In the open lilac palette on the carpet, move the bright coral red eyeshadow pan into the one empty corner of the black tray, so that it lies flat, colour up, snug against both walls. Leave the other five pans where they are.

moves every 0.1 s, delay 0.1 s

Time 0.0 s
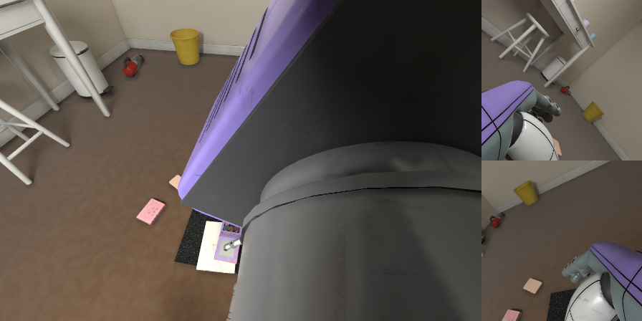C550 R496646304417554516530518594096t515488623i521606624m504606625r487607622e584571283 L431659233551511585585506448096t515512623i521394624m504394625r487393622e468598173

hold
Rt507504501i500503499m500501500
Rt537527501i501509496m500509499r500504499
Rt558557487i503525486m500522495r499513495
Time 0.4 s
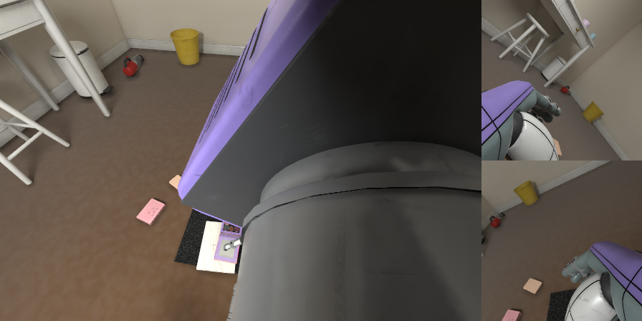C550 R496646304417554516530518594096t517489623i521606624m504606625r487607622e584571283 L431659233551511585585506448096t515512623i521394624m504394625r487393622e468598173

Rt549581467i505530479m500538483r497528485
Rt509586453i504527478m500535479r496531480
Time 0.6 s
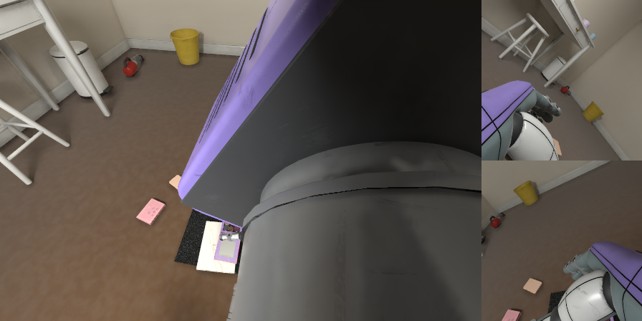C550 R496646304417554516530518594088t553513623i522615620m504617624r487612620e584571283 L431659233551512585585506448096t515512623i521394624m504394625r487393622e468598173

Rt485560464r496521484
Rt481531481i501505495
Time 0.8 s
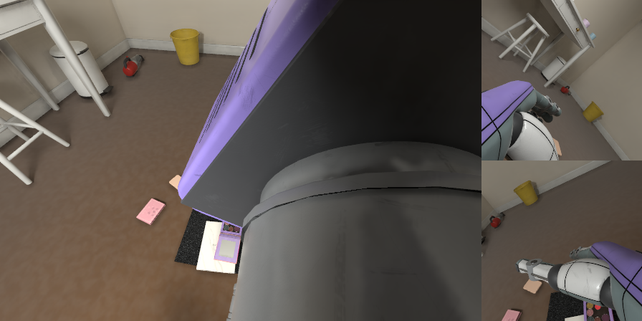C550 R496646304417554516530518594064t579556603i525632609m504639615r485628612e584571283 L431659233551512585585506448096t515512623i521394624m504394625r487393622e468598173

Rt491509494i499500500m501500500
Rt495493506i493477517m500478515r500489509
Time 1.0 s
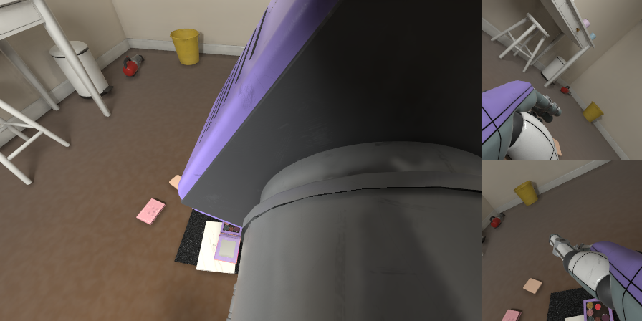C550 R496646304417554516530518594031t563599577i526639603m504652604r483642600e584571283 L431659233551512585585506448096t515512623i521394624m504394625r487393622e468598173

Rt491478512i490443525m500424517r502450521
Rt482464511i494422518m501400482r506410500
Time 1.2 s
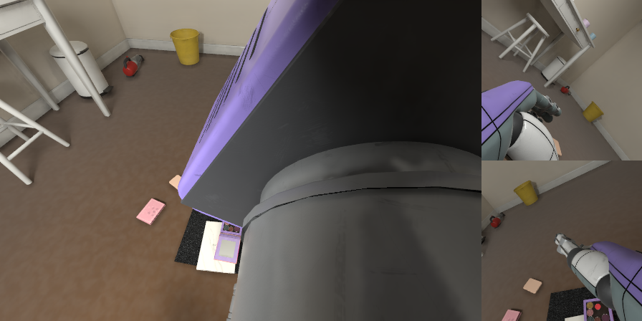C550 R496646304417554516530518594028t560601576i525637605m504650605r482642600e584571283 L431659233551512585585506448096t515512623i521394624m504394625r487393622e468598173

Rt471457499i498440505m502423454r507415460
Rt474465494m502469456r505452447
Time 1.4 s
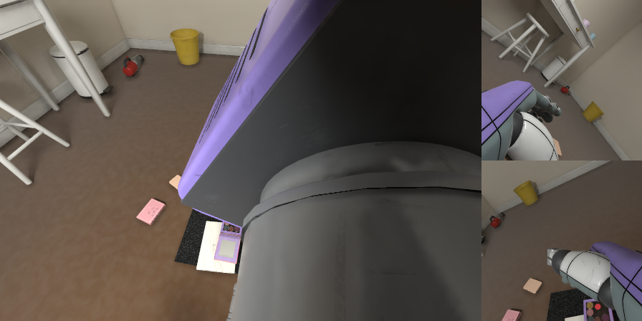C550 R496646304417554516530518594000t549581588i516582629m504575619r485588620e584571283 L431659233551512585585506448096t515512623i521394624m504394625r487393622e468598173

Rt482478496i500492498
Rt492492497
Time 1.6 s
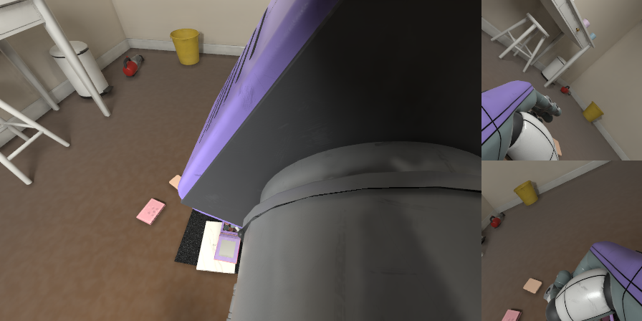C550 R496646304417554516530518594000t535560586i517557627m505545585r489543588e584571283 L431659233551512585585506448096t515512623i521394624m504394625r487393622e468598173

Rt496497498i501495499r500500497
Rt498498498m500500499
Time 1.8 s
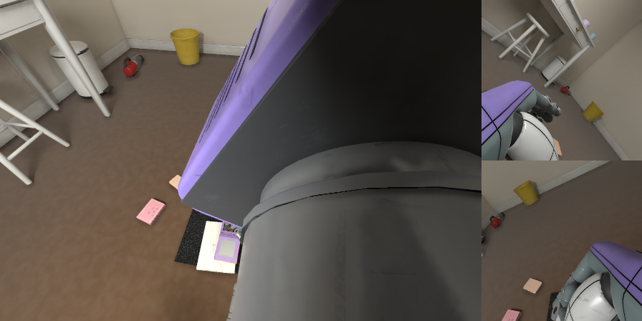C550 R496646304417554516530518594000t524546583i517553626m506544575r490540567e584571283 L431659233551512585585506448096t515512623i521394624m504394625r487393622e468598173

R500501500499501501500i500496499
R499502501498502502500t499499499
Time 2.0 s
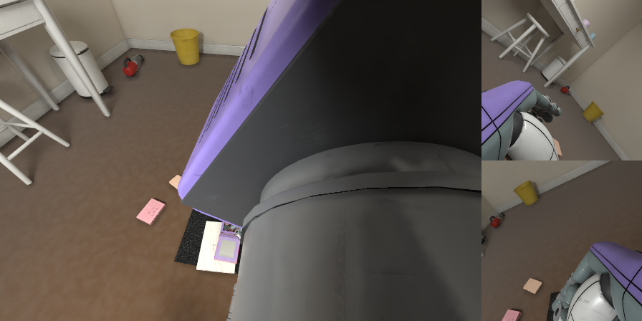C550 R496646304417554516530518594000t522545581i517550625m506544575r490540567e584571283 L431659233551512585585506448096t515512623i521394624m504394625r487393622e468598173

R499503501496503504500
R498503502495503506500
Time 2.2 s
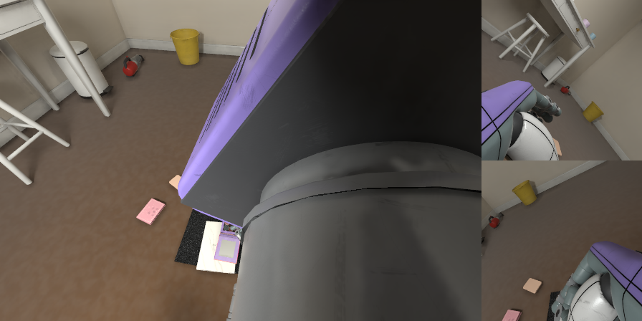C550 R496647304417553516531520593000t521544581i517549625m506544574r490540566e583571283 L431659233551512585585506448096t515512623i521394624m504394625r487393622e468598173

R498504502494505508500e497503505
R497506503492506509500 Le500500500
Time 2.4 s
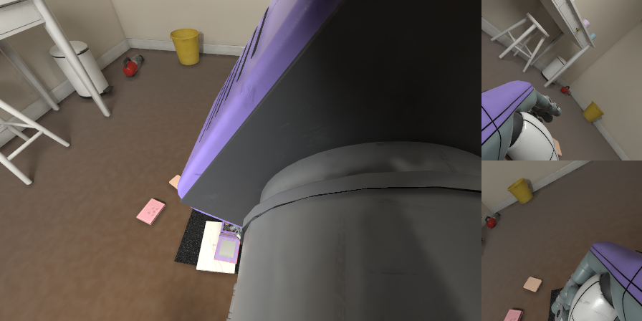C550 R495647304415550516532524592000t521544580i517548625m506544574r490540566e583572283 L431659233551512585585506448096t515512623i521394624m504394625r487393622e468598173

R498508503490507510500
R497508504489509511500e495506504
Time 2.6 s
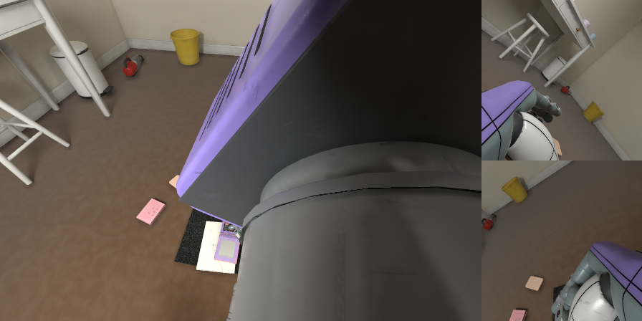C550 R495648305413546517534531589000t521544580i517548625m506544574r490540566e582573284 L431659233551512585585506448096t515512623i521394624m504394625r487393622e467598173

R497509505487510513500e494507505
R497510506486511514500e494507506
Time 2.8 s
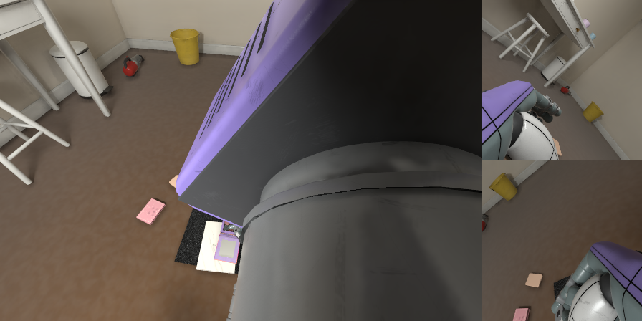C550 R494650306410540519536541584000t521544580i517548625m506544574r490540566e581574284 L431659233551512585585505448096t515512623i521394624m504394625r487393622e468598173

R498511507485512515500e493507505 Le500500500
R497513508484514516500e492508506
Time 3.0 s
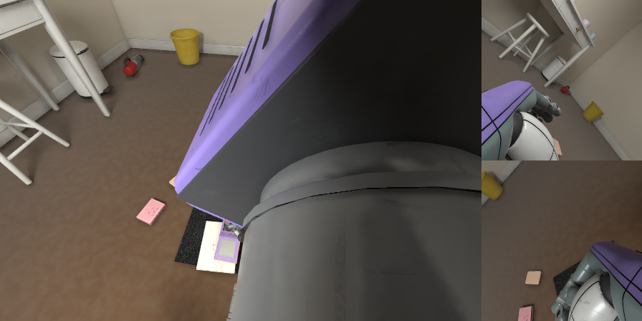C551 R492654307408533521536552577000t521544580i517548625m506544574r490540566e580578287 L432661232549512586586506450096t515512623i521394624m504394625r487393622e470600171

R498514510483515517500e492508506
R498515511481516518500e491508507
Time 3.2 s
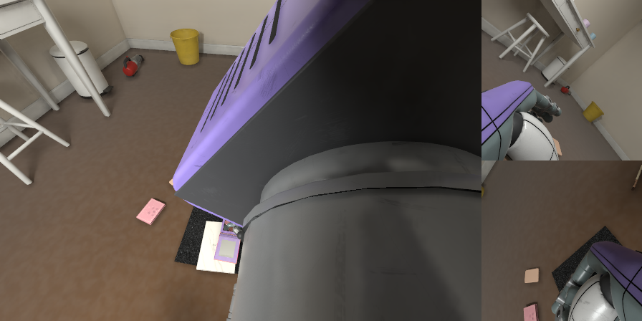C551 R492655309407527525536562570000t521544580i517548625m506544574r490540566e578579289 L432661232549512586586505450096t515512623i521394624m504394625r487393622e469600172

R499516512480517518500e491508507
R499518512479518518500e490508507
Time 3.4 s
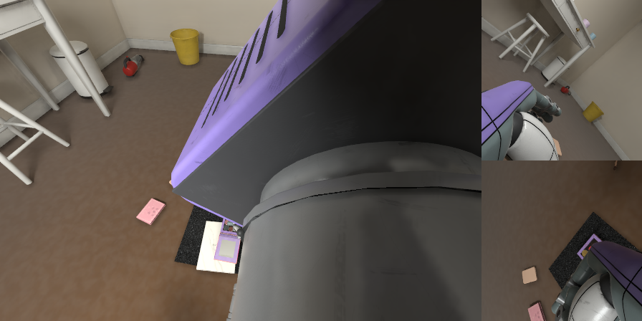C551 R491659312408516534534578553000t521544580i517548625m506544574r490540566e576581290 L432661232549512586586505450096t515512623i521394624m504394625r487393622e469600172

R500519513479520519500e490509507 Le501501499
R500520514478521519500e489509508
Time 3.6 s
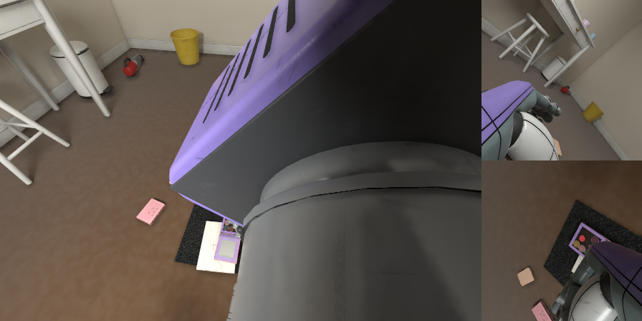C550 R492660314412510546529588537000t521544580i517548625m506544574r490540566e575581289 L431659233551512585585505448096t515512623i521394624m504394625r487393622e467598173

R500520514477522519500e489508509
R501521514476522519500e489507509
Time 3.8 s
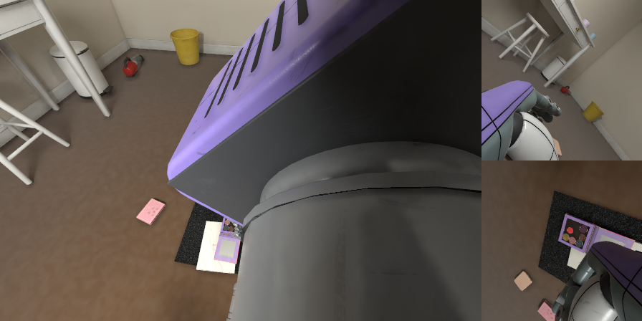C550 R492664318418506558520596518000t521544580i517548625m506544574r490540566e572583291 L431659233551512585585506448096t515512623i521394624m504394625r487393622e468598172

R501522515476524520500e488508509
R501522515476525519500e487508509
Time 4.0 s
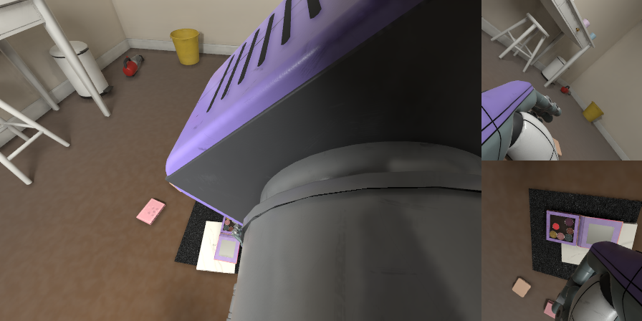C550 R493668321428506569507600500000t521544580i517548625m506544574r490540566e570584293 L431659233551512585585506448096t515512623i521394624m504394625r487393622e468598173

R501522514476525519500e487507509
R501522514476526519500e487507509
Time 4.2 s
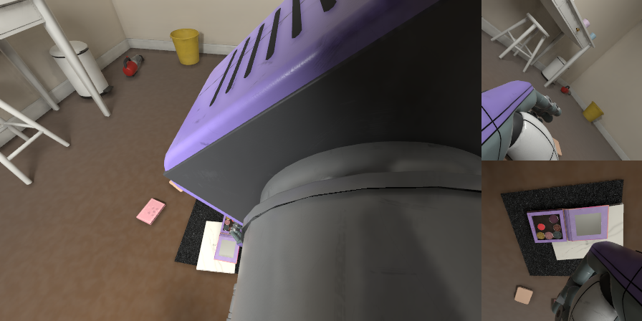C551 R492675325438509578492598483000t521544580i517548625m506544574r490540566e566588296 L432661232549512586586505450096t515512623i521394624m504394625r487393622e469600172

R501523514476526519500e487507509
R500522514476527518500e487506509
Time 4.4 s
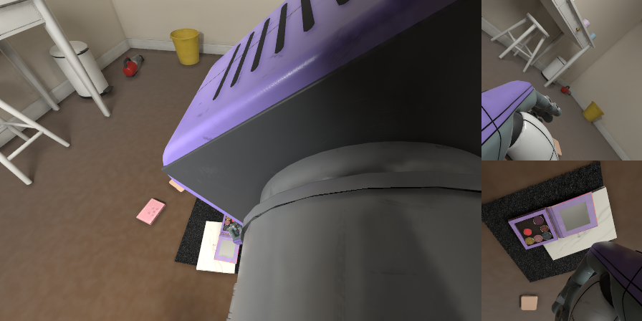C550 R494678328453515587474592470000t521544580i517548625m506544574r490540566e564588296 L431659233551512585585506448096t515512623i521394624m504394625r487393622e468598173

R500520513477527517500e487505509
R499519512477527517500e487505510
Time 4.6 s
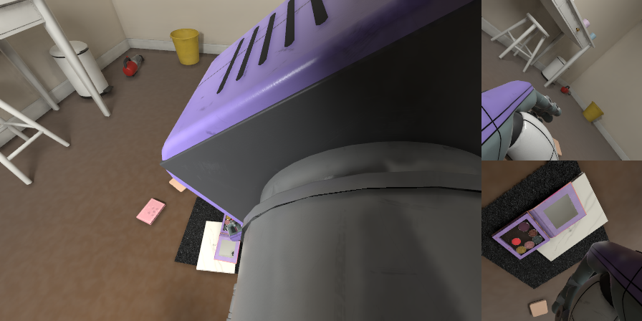C551 R494685331466525591456581462000t521544580i517548625m506544574r490540566e561591299 L432661232549512586586505450096t515512623i521394624m504394625r487393622e469600172

R498518511478527517500e487505509
R497517510479527517500e487504508
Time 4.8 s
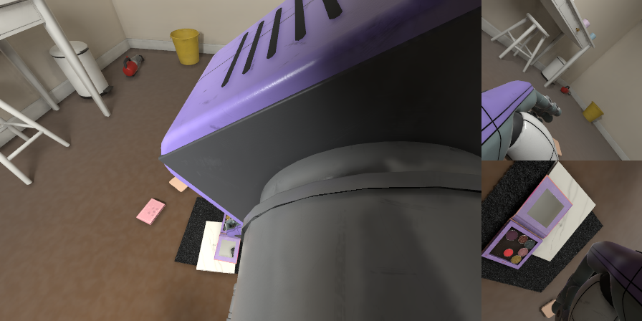C550 R495687334482536591439568461000t521544580i517548625m506544574r490540566e559590300 L431659233551512585585506448096t515512623i521394624m504394625r487393622e468598172

R496516510480526517500e487504508
R496514510480525516500e488503508
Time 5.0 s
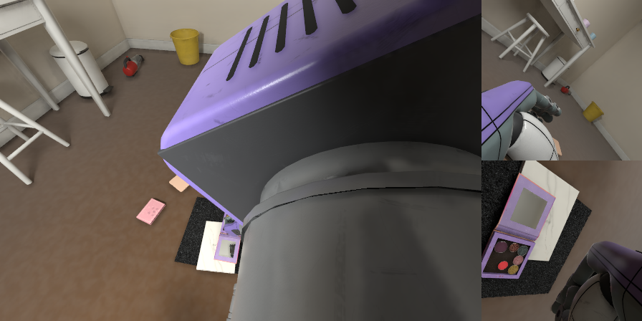C551 R494694336492548587424554464000t521544580i517548625m506544574r490540566e555593303 L432661232549512586586505450096t515512623i521394624m504394625r487393622e469600172

R495512509481525515500e488503508
R494510509482525514500e488502508
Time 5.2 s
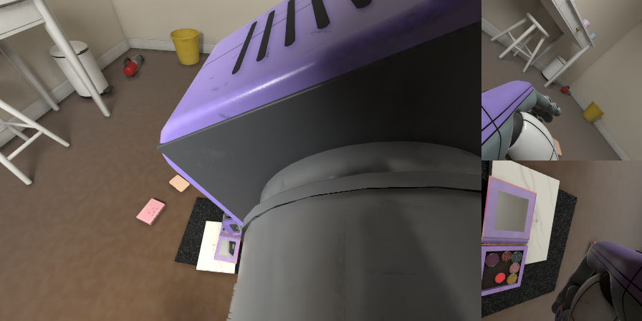C551 R493697338501560580413540471000t521544580i517548625m506544574r490540566e553594304 L432661232549512586586505450096t515512623i521394624m504394625r487393622e469600172

R494509508484523513500e489502507
R494507508485522513500e490502506
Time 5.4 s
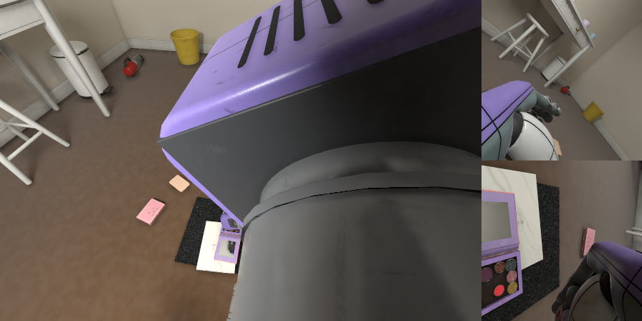C550 R494697339510570571405528485000t521544580i517548625m506544574r490540566e551592304 L431659233551512585585506448096t515512623i521394624m504394625r487393622e468598173

R494506508486520512500e491501505
R494504508487519511500e492501505
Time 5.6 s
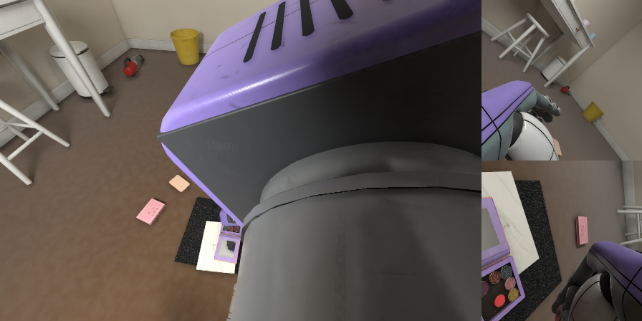C550 R493699340513578561402518498000t521544580i517548625m506544574r490540566e549593306 L431659233551512585585506448096t515512623i521394624m504394625r487393622e468598173

R494503507489517510500e493501505
R494503507490516509500e493501505
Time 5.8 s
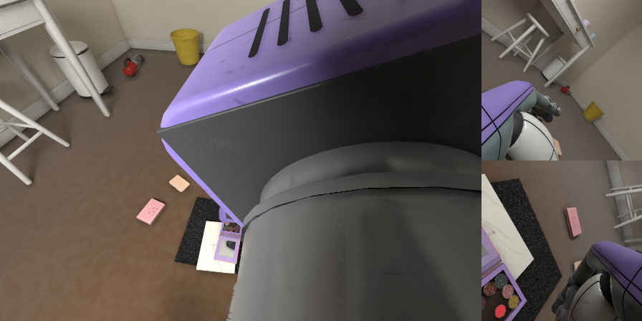C550 R492701341514585551401511510000t521544580i517548625m506544574r490540566e547593307 L431659233551512585585505448096t515512623i521394624m504394625r487393622e467598173

R494502506491514508500e494501504
R496502505492511506500e495500503
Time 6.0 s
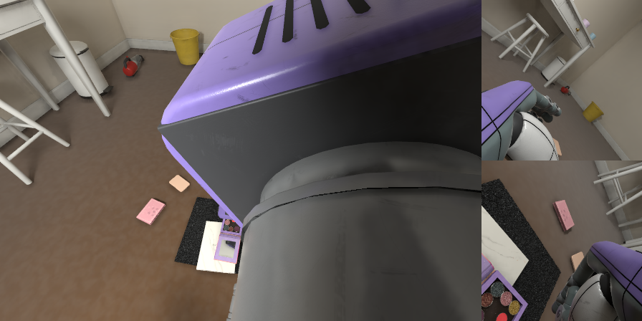C550 R490701343514589543402505521000t521544580i517548625m506544574r490540566e546593308 L431659233551512585585506448096t515512623i521394624m504394625r487393622e468598172

R497501504494509505500e496500502
R497501504495508504500e496500502
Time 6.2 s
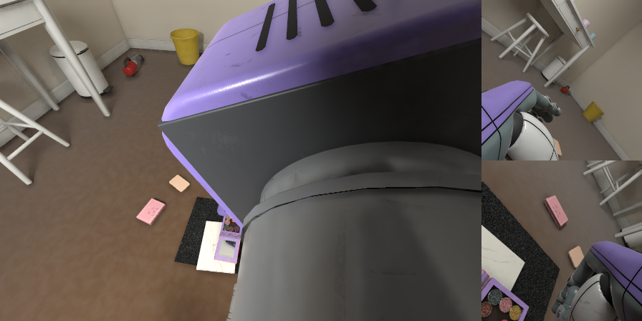C551 R488704343512592537404502527000t521544580i517548625m506544574r490540566e544596310 L432661232549512586586505450096t515512623i521394624m504394625r487393622e470600172

R497500502496506504500e497500501
R498500501 Le500500500
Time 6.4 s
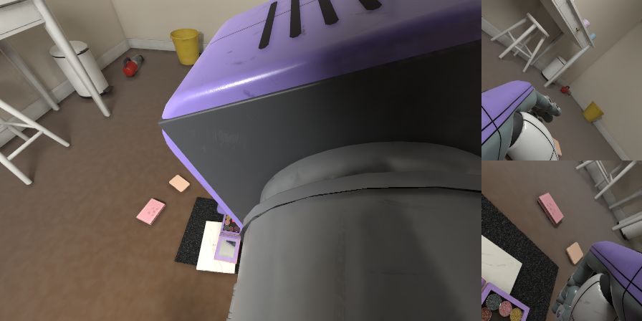C550 R489702344512594533406500535000t521544580i517548625m506544574r490540566e544593309 L431659233551512585585506448096t515512623i521394624m504394625r487393622e468598173

hold
R500500500500501500500
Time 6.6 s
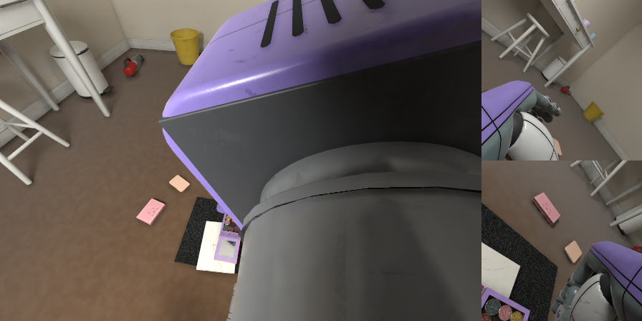C550 R488702344511595531407499537000t521544580i517548625m506544574r490540566e544594309 L431659233551512585585506448096t515512623i521394624m504394625r487393622e467598173

hold
R501500500500500500500
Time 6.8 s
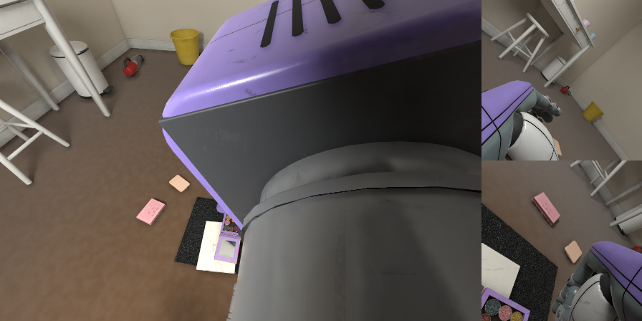C550 R488702344511595531407499538000t521544580i517548625m506544574r490540566e544593309 L431659233551512585585506448096t515512623i521394624m504394625r487393622e468598173

hold
R501504500e501505495 L500503500e500503499
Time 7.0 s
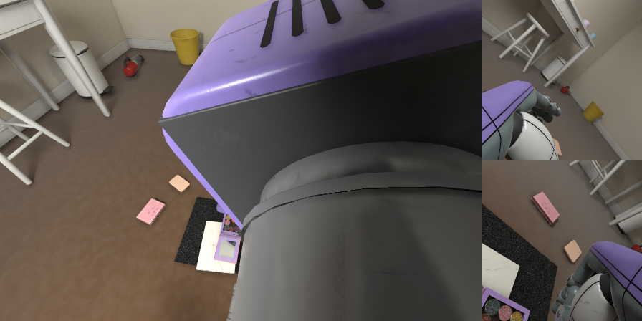C550 R488702344511595531408499538000t521544580i517548625m506544574r490540566e544593309 L431659233551512585585506448096t515512623i521394624m504394625r487393622e468598173

R500510500e502514488 L500510500e501511495
R501518499500500499500e503524483 L500519500e502520492
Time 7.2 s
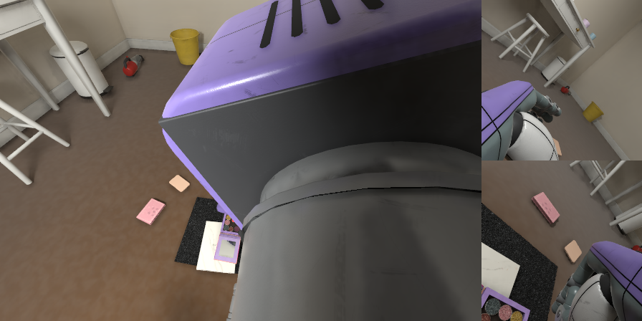C551 R487704344511595531407499536000t521544580i517548625m506544574r490540566e543597309 L432661232549512586586506450096t515512623i521394624m504394625r487393622e469601172

R501524500e500530478 L501526500e499525496
R500528500e493534473 L500529500e492523508
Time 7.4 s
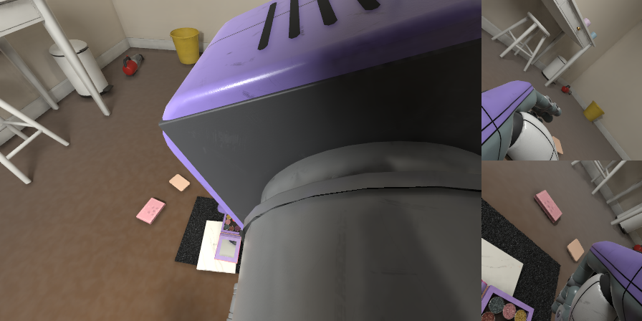C550 R488702347512595530408499538000t521544580i517548625m506544574r490540566e543595307 L430659236551512585585505448096t515512623i521394624m504394625r487393622e467598174

R499525501e493530479 L499525500e495522503
R499522500e494526485 L499522500e499522496
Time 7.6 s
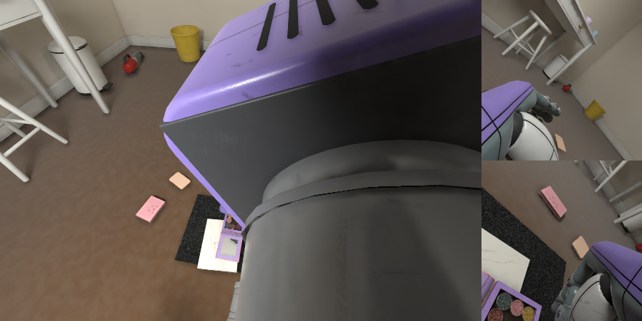C551 R486704344512595530407500537000t521544580i517548625m506544574r490540566e541599300 L430661233550512586586505449096t515512623i521394624m504394625r487393622e465600172

R499520501e495524488 L499520500e500521494
R499519500500500501500e494522488 L499519501e498519498
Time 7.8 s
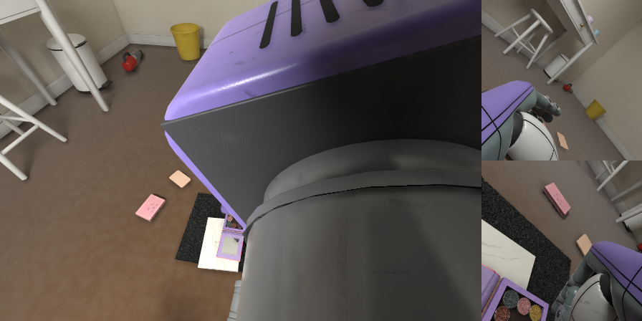C550 R488699347512595530407500537000t521544580i517548625m506544574r490540566e541593300 L431656236551512586586505449096t515512623i521394624m504394625r487393622e466594174

R499520500e491522487 L499520500e495517505
R499519500e491520489 L500519500e494515508
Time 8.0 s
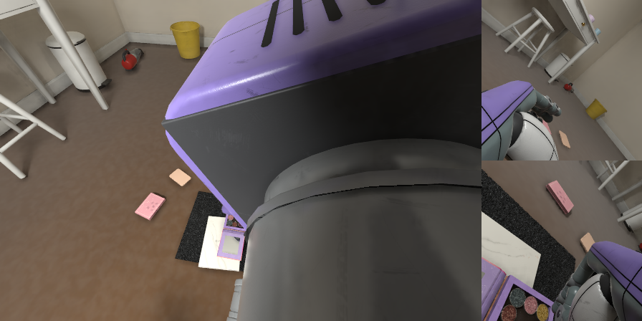C550 R491702347512595530407500537000t521544580i517548625m506544574r490540566e543598297 L435659236550511586586505449096t515512623i521394624m504394625r487393622e470598174

R499516500e494516493 L500515501e497513503
R501508500 L501509500e498507502
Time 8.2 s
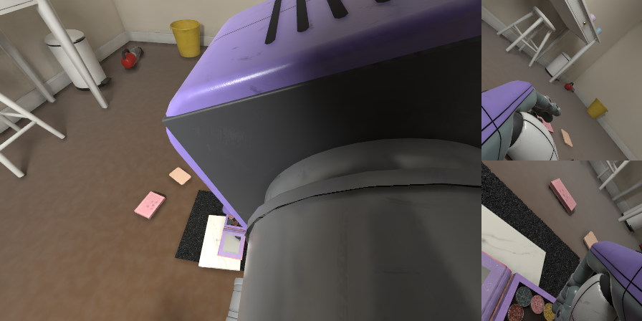C550 R492702345511595530407499536000t521544580i517548625m506544574r490540566e543598293 L437659233549512586586506450096t515512623i521394624m504394625r487393622e472597173

Le499502503
hold
